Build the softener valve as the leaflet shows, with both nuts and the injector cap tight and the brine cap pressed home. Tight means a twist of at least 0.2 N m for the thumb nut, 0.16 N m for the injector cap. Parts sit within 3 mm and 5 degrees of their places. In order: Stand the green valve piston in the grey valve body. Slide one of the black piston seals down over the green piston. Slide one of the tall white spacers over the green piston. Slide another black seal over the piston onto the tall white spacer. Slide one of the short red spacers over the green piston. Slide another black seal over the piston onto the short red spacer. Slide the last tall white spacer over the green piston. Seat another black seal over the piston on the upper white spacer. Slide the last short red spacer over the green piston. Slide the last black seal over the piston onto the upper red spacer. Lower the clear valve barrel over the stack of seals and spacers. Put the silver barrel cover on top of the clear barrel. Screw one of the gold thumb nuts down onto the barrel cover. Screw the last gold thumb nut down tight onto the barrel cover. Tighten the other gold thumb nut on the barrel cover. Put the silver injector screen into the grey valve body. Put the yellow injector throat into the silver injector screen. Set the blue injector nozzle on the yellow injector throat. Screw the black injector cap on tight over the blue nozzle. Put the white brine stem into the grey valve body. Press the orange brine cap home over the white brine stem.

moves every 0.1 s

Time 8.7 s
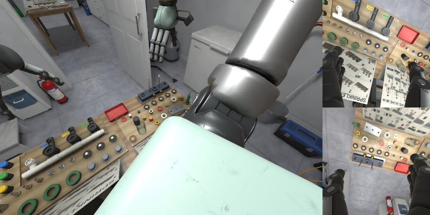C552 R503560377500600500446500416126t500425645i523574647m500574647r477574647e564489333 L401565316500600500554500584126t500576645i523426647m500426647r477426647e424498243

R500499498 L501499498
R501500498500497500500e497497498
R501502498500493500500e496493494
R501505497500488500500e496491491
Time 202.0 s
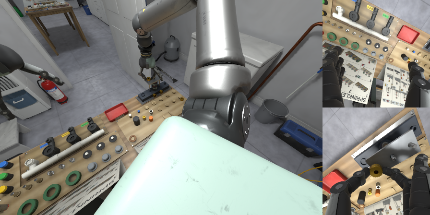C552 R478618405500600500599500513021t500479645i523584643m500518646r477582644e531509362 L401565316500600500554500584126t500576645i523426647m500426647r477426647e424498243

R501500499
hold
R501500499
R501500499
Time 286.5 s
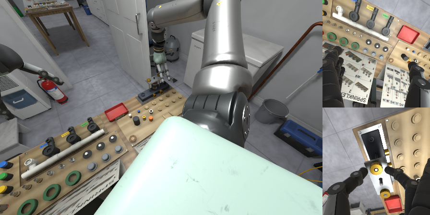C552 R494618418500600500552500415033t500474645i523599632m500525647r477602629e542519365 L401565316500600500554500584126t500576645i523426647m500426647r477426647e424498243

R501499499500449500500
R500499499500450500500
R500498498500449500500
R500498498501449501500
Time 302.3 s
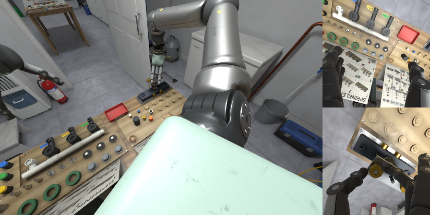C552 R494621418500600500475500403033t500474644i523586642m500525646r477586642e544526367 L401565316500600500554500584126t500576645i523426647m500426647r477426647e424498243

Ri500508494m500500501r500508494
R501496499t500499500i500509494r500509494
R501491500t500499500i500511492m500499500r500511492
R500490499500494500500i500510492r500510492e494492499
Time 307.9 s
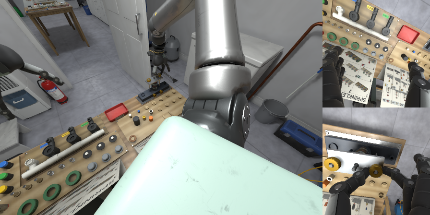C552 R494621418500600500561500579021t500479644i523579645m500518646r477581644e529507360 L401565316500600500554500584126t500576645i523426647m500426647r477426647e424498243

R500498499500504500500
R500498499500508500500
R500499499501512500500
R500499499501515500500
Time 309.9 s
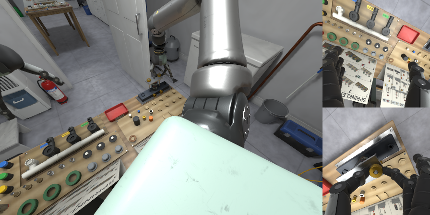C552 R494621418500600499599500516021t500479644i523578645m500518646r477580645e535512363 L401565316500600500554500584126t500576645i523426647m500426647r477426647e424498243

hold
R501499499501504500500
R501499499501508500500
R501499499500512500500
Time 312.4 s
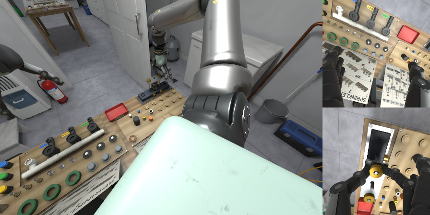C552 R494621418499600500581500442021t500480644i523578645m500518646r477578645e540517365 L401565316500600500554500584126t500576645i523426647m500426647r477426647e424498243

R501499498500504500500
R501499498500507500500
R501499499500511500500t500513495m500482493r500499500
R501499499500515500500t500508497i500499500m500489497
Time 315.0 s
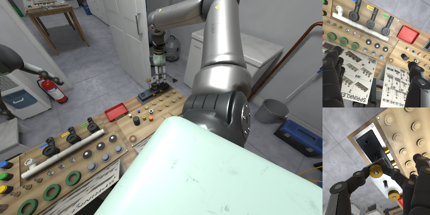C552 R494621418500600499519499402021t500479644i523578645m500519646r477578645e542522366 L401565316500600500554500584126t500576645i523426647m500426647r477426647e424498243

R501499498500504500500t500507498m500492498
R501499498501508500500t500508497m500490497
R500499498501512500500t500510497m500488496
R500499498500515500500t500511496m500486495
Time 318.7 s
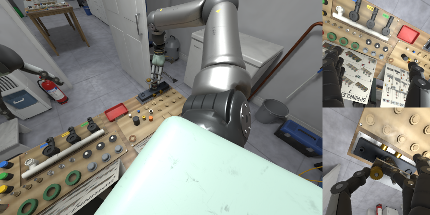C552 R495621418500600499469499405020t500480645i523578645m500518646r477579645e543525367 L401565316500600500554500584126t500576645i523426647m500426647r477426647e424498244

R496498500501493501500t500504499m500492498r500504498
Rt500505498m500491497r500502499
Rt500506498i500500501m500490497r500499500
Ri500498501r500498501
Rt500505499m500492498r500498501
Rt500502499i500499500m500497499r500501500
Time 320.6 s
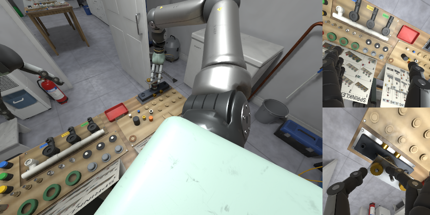C552 R494619418500600499477499403035t500473645i523601631m500526647r477601631e543523366 L401565316500600500554500584126t500576645i523426647m500426647r477426647e424498243

R500498498501466500500
R500498498501455500500
R500499498500450500500
R500499498500450500500
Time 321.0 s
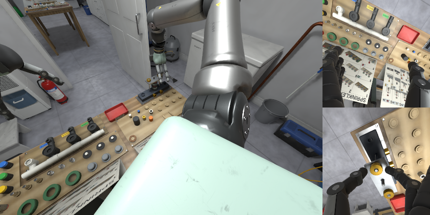C552 R494619418500600499542499409034t500473645i523602629m500525647r477603629e541519365 L401565316500600500554500584126t500576645i523426647m500426647r477426647e424498243

R501498499500450500500e493492498
R501498499500449501500
R501499499500449501500
R501499498501449500500
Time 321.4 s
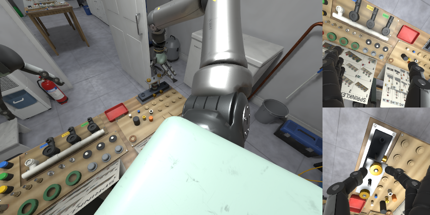C552 R494619418500600499594500465034t500473645i523602629m500525647r477603629e538515364 L401565316500600500554500584126t500576645i523426647m500426647r477426647e424498243

R500498498501450500500
R500498498500450500500
R500498498500450500500
R500499498500449501500
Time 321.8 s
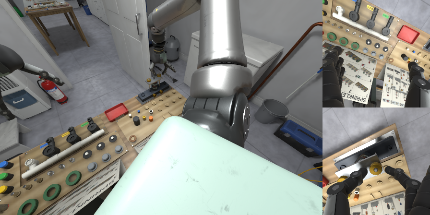C552 R494619418500600500592500539034t500473645i523602629m500525647r477603629e534509361 L401565316500600500554500584126t500576645i523426647m500426647r477426647e424498243

R500499499500449501500
R501499499501451500500e488493497
R501498498501459500500
R501499498500470500500
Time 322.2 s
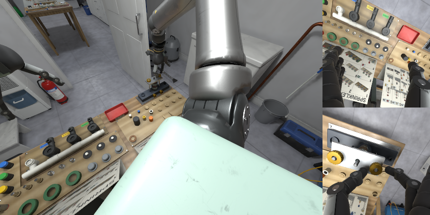C552 R494619418500600500544500590034t500473645i523602629m500525647r477603629e529505359 L401566316500600500554500584126t500576645i523426647m500426647r477426647e424498243

R500501499500484500500
R501504499
R501505498
R500504498500500500500
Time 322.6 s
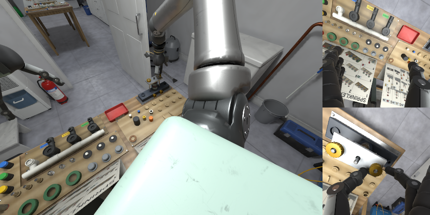C552 R495621418500600500530500595034t500473645i523602629m500525647r477603629e528505359 L401566316500600500554500584126t500576645i523426647m500426647r477426647e424498243

R500502498
hold
hold
hold
Rt500501500m500499500
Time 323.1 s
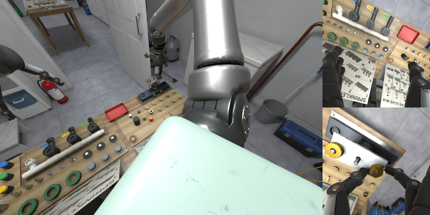C552 R494622418500600500530500595034t500474645i523602629m500525647r477603629e527506360 L401566316500600500554500584126t500576645i523426647m500426647r477426647e424498243

Rt500505500m500495500
R501500499
R501500500m500495500
Rt500505500m500495500
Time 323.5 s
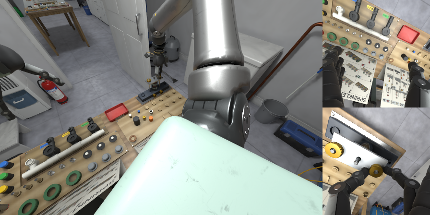C552 R494622419500600499530501595026t500477645i523602629m500521647r477603629e527506360 L401566316500600500554500584126t500576645i523426647m500426647r477426647e424498243

Rt500502499m500496499
Rt500508498i500498502m500488496r500497502
Rt500513495i500494505m500480492r500494505
Rt500515495i500492506m500479491r500493505
Rt500515495i500493506m500479491r500494505
Ri500494505r500494505
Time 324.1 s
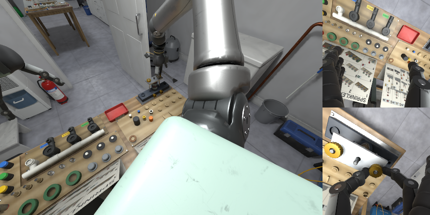C552 R494622419500600499530500595021t500479644i523595635m500518646r477596634e527506360 L401566316500600500554500584126t500576645i523426647m500426647r477426647e424498243

Ri500493504r500493505
hold
Rr500493504
Rr500493504
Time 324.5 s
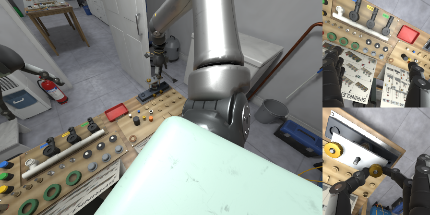C552 R494622419500600499530500595021t500479644i523585642m500518646r477589640e527506360 L401566316500600500554500584126t500576645i523426647m500426647r477426647e424498243

R500500499501503500500r500493504
R500500499501507500500r500493504
R500500499500511500500
R500500499500514500500
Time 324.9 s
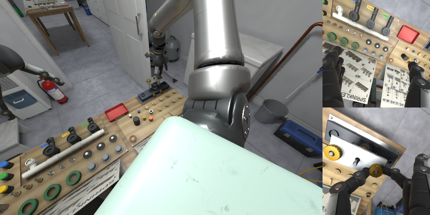C552 R494622419500600500538500592021t500479644i523584643m500518646r477581644e528506360 L401565316500600500554500584126t500576645i523426647m500426647r477426647e424498243

R500500499501515500500
R500500499501515500500
R500500499500513500500
R500500500500510500500
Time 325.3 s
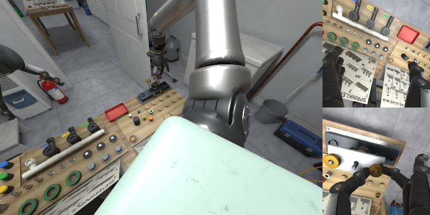C552 R494622419500600500555500584021t500479644i523584643m500518646r477580644e530507361 L401566316500600500554500584126t500576645i523426647m500426647r477426647e424498243

R500500500501506500500
hold
hold
R500500500500504500500
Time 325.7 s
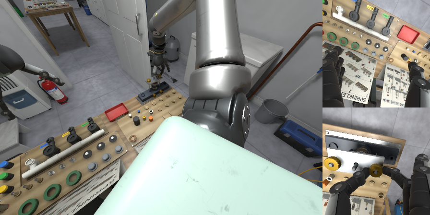C552 R495622419500600500560500580021t500479644i523584643m500518646r477580644e530508361 L401566316500600500554500584126t500576645i523426647m500426647r477426647e424498243

R500499500500507500500
R500499500501510500500
R500499500501512500500
R500499500501511500500
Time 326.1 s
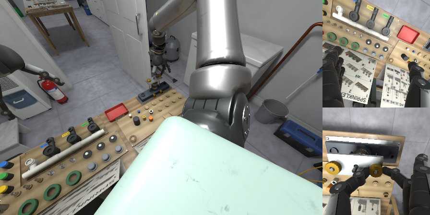C552 R495622418500600500570501571021t500479644i523584643m500518646r477580644e531508361 L401566316500600500554500584126t500576645i523426647m500426647r477426647e424498243

R500499499500509500500t500513495m500480492r500499500
hold
hold
R500499500501501500500r500498501
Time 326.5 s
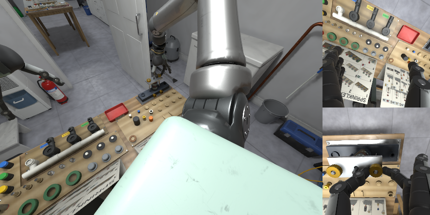C552 R494622418500600499576501565021t500479644i523584643m500518646r477579644e532509361 L401566316500600500554500584126t500576645i523426647m500426647r477426647e424498243

hold
hold
R500499500500503500500
R500499500500507500500
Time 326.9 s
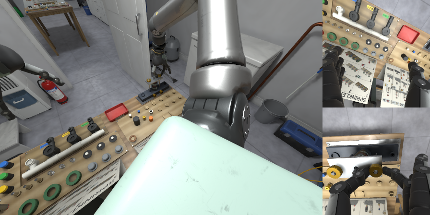C552 R494622418499600499578501563021t500479644i523584643m500518646r477577645e532509362 L401565316500600500554500584126t500576645i523426647m500426647r477426647e424498243

R500499500501512500500
R500499500501515499500
R500500499500516499500
R500500500500515500500
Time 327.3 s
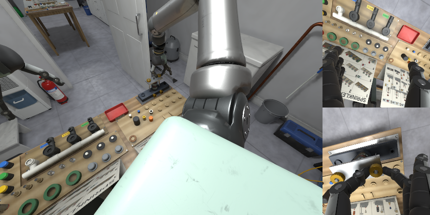C552 R494622418500600499588500548021t500479644i523584643m500518646r477577645e533510362 L401565316500600500554500584126t500576645i523426647m500426647r477426647e424498243

R500500500501512500500
R500500500501509500500
R500500501500506500500
hold
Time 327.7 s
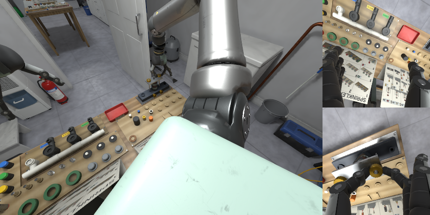C552 R494622419500600499594501535021t500479644i523584643m500518646r477577645e534511363 L401565316500600500554500584126t500576645i523426647m500426647r477426647e424498244

hold
R500499500501503500500
R500499500501506500500
R500500501501510500500
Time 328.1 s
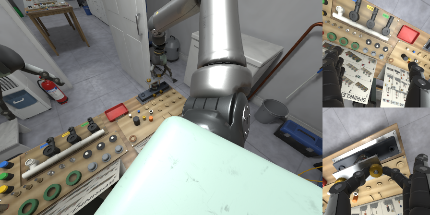C552 R494622418500600500596500530021t500479644i523584643m500518646r477577645e534511363 L401566316500600500554500584126t500576645i523426647m500426647r477426647e424498243

R500499500500513500500
R501499500500511500500
R501500500500508500500
R500499500501505500500
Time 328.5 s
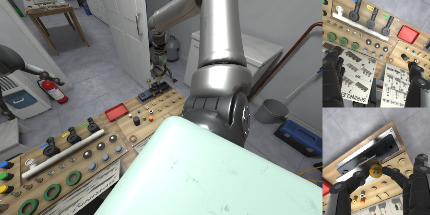C552 R494622419500600499599501516021t500479644i523584643m500518646r477577645e535512363 L401566316500600500554500584126t500576645i523426647m500426647r477426647e424498243

hold
R500500499500501500500
hold
hold
R501499499500503500500
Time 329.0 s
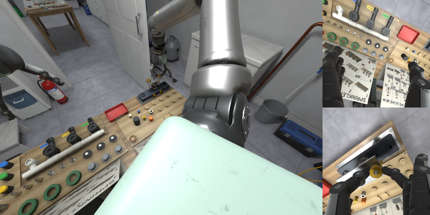C552 R494622419500600500599500515021t500479644i523584643m500518646r477577645e535512363 L401566316500600500554500584126t500576645i523426647m500426647r477426647e424498243

R501499499500507500500e501506502
R501499499500510500500
R501499499500512500500
R501500499500511500500
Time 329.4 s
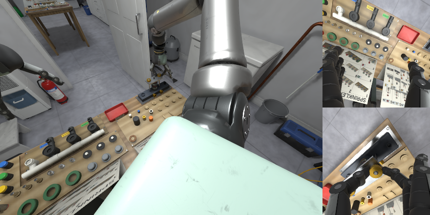C552 R494621419500600499600500500021t500479644i523584643m500518646r477577645e537514363 L401565316500600500554500584126t500576645i523426647m500426647r477426647e424498243

R501500499500509500500
hold
hold
R501500499501504500500
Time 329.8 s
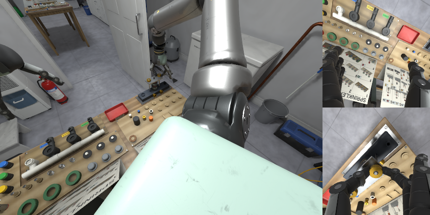C552 R494621419500600499600500494021t500479644i523584643m500518646r477577645e537514364 L401565316500600500554500584126t500576645i523426647m500426647r477426647e424498243

R501499499501507500500
R501500499500511500500
R500500499500514500500
R500500499500515500500
